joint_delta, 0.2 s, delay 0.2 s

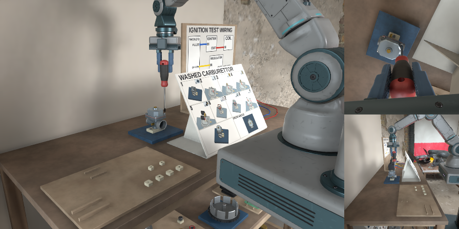R joints -4 34 -1 81 1 65 56, 635 30 265, -1 1 -100, -81 -59 0, 31. Torso joints 614. Base. Camera -223 633 407, 77 -57 -30, -60 -80 0

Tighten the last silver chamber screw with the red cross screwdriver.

R577516636481405518009491 B500500500
